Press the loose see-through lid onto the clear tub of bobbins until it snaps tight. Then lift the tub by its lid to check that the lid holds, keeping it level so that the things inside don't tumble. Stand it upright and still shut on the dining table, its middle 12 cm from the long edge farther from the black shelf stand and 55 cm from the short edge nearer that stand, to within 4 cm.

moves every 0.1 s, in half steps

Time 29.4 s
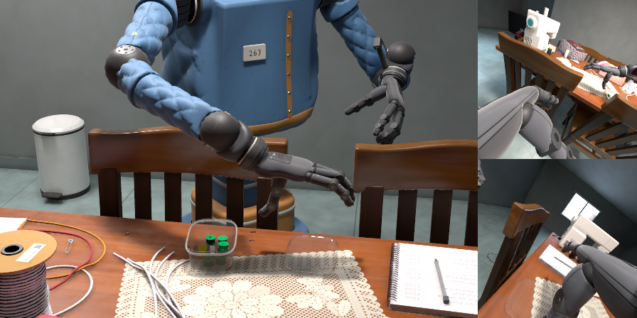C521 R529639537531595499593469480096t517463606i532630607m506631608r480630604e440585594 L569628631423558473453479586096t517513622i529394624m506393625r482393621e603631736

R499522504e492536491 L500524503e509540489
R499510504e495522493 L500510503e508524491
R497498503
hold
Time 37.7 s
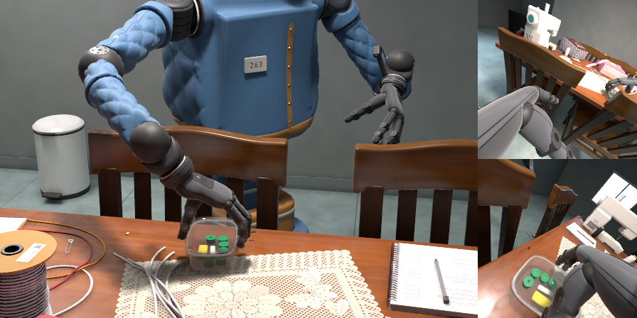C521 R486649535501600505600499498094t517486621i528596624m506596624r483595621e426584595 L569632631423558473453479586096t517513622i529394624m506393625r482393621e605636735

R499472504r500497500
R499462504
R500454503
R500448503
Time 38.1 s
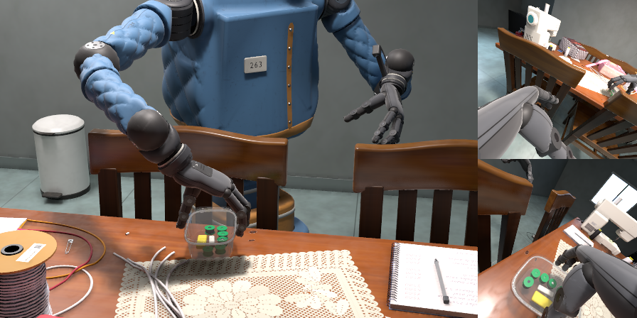C521 R486642536502600505600498498094t516486621i528596624m506596624r483595621e424582596 L569632631423558473453479586096t517513622i529394624m506393625r482393621e605636735

R500450503
R502456504
R500464503
R500474503
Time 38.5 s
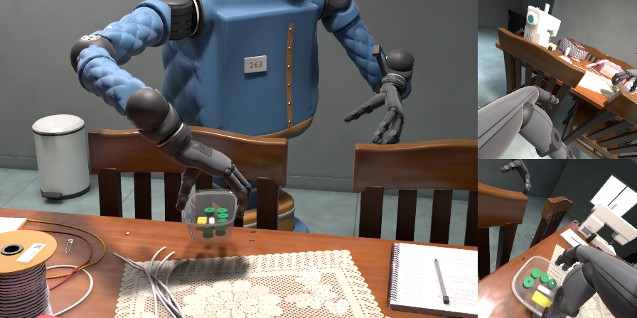C521 R486633536502600505600498498094t516486621i528596624m506596624r483595621e422578596 L569632631423558473453479586096t517513622i529394624m506393625r482393621e605636735

hold
hold
R500496503
R500496503
R496496505
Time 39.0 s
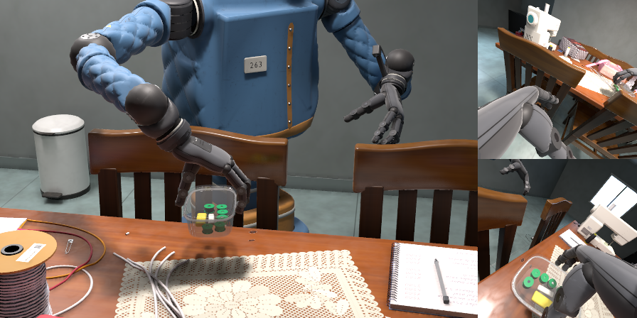C521 R486632536502600505600498498094t516486621i528596624m506596624r483595621e422578596 L569632631423558473453479586096t517513622i529394624m506393625r482393621e605636735

R476498514500504500500t502524505i499489502
R450500523500508500500
R433502530500508500500
R428502534500508500500
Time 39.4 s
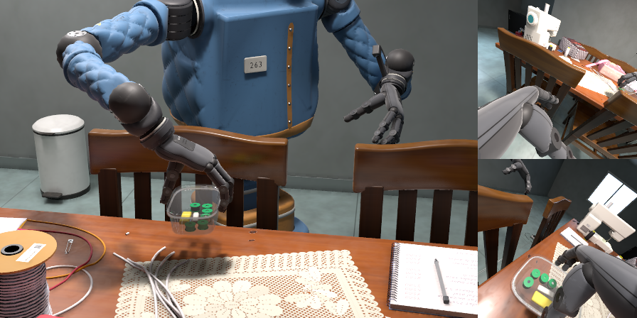C521 R476632539502600505600498494094t517486621i528596625m506596624r483595621e413577601 L569632631423558473453479586096t517513622i529394624m506393625r482393621e605636735

R426502532500510500500
R428502531500510500500
R430508531500508500500
R433516530502508501500
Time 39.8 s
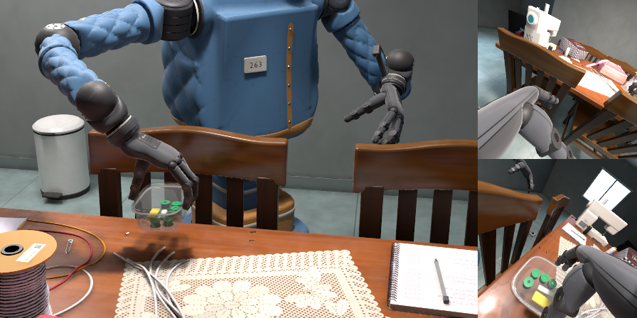C521 R460634546503600504599498487094t517486621i528596625m506596624r483595621e400575610 L569632631423558473453479586096t517513622i529394624m506393625r482393621e605636735

R446536525502508501500t500524505
R462552518500506500500
R481550510
R493540505
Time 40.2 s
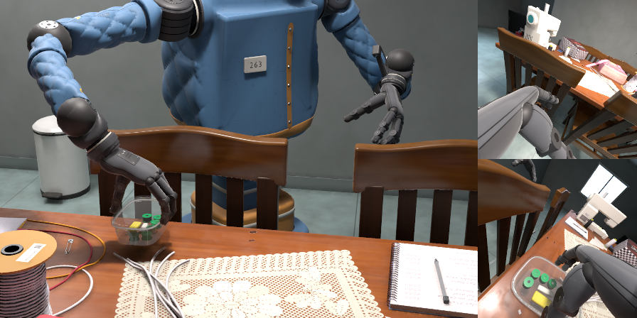C521 R451644549503600505598498482094t517486622i528596625m506596624r483595621e395575614 L569632631423558473453479586096t517513622i529394624m506393625r482393621e605636735

R500528503
R502518501
hold
R502500504
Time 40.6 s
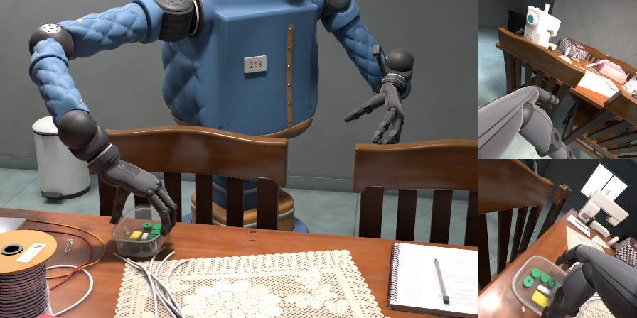C521 R451649549502600505598498482094t517486621i528596625m506596624r483595621e397576613 L569632631423558473453479586096t517513622i529394624m506393625r482393621e605636735

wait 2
Rt500518504i499491501m500493500r500497500
Rt500506502i500497500m500498500r500499500
Rt500499500i500501500m500501500r500501500
Rt500499499m500501500r500502500
Rt500498499i500502500m500502500r500502500
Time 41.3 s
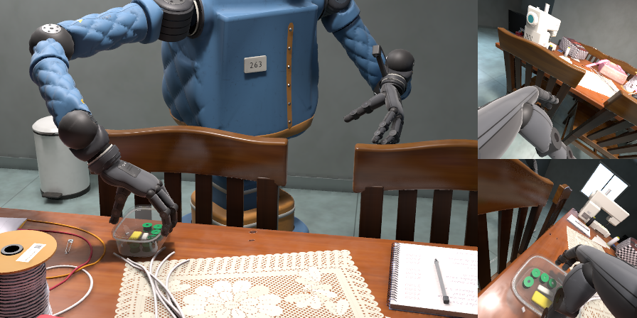C521 R451649549502600505598499483096t516484621i528598625m506598624r483597621e397576613 L569632631423558473453479586096t517513622i529394624m506393625r482393621e605636735

Ri500502500m500502500r500503500
Rt500495497i500504500m500507500r499507500
Rt500490495i502514494m500516495r498517496
Rt500493496i501513494
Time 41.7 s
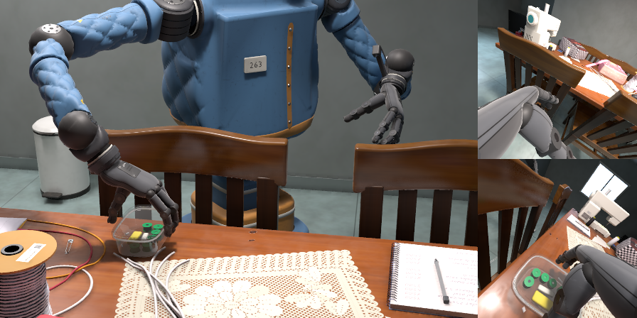C521 R451649549502600505598499483096t516478618i529604624m506606623r482606620e397576613 L569632631423558473453479586096t517513622i529394624m506393625r482393621e605636735

Rt501498499m500509497r499509496
R500492503t501503501m500503499
R500474503t500503501
R501452506
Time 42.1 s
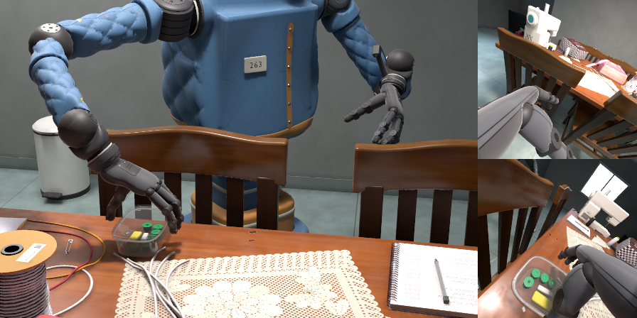C521 R451647549502600505598499483096t517478617i530614619m506615620r481615616e396576614 L569632631423558473453479586096t517513622i529394624m506393625r482393621e605636735

R501432514493500499500
R501424527486500501500
R502426541479500501500
R503436549474500500500
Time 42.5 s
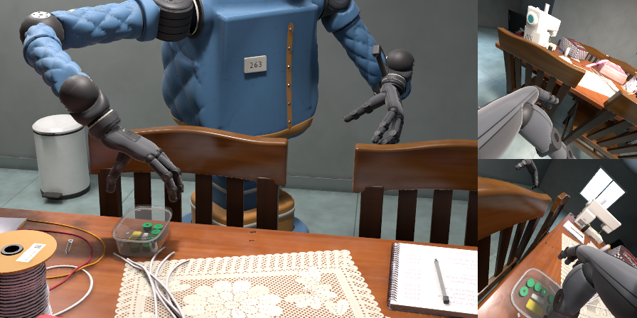C521 R451633554502600495598497483096t517479617i530614619m506615620r481615616e389570622 L569632631423558473453479586096t517513622i529394624m506393625r482393621e605636735

R502448548476500501500e460484561
R503460544480500502500e472492549
R502476525488500498500e484492531
R501492511
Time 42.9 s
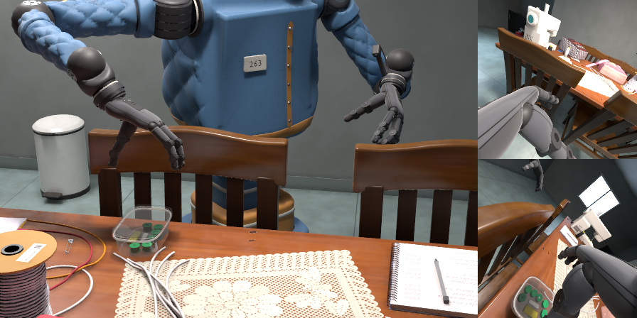C521 R451624562502598479598495483096t517479617i530614619m506615620r481615616e382566634 L569632632423558473453479586096t517513622i529394624m506393625r482393621e605636735

L502498501
R499494502500500500500
hold
R500498503
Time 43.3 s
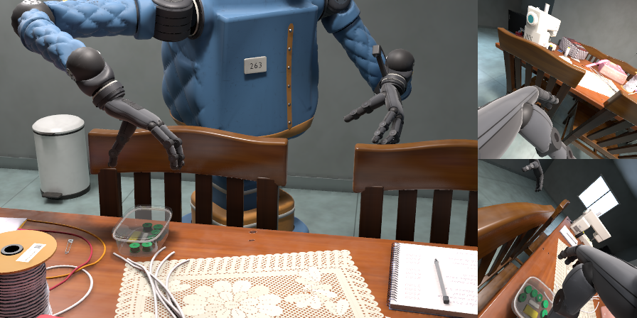C521 R451624562502598480598495483096t517479617i530614619m506615620r481615616e382566634 L569632631423558473453479586096t517513622i529394624m506393625r482393621e605637735

hold
hold
R500496503
hold
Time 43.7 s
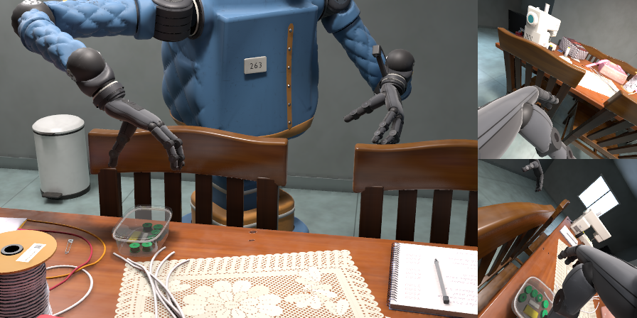C521 R451624562502598480598495483096t517479617i530614619m506615620r481615616e382566634 L569632631423558473453479586096t517513622i529394624m506393625r482393621e605637735

hold
hold
hold
hold
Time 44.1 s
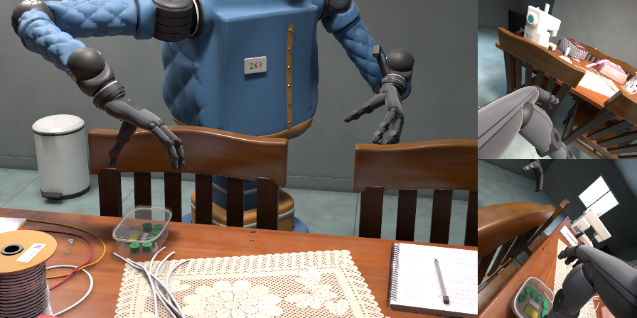C521 R451624562502598480598495483096t517479617i530614619m506615620r481615616e382566634 L569632631423558473453479586096t517513622i529394624m506393625r482393621e605637735

done
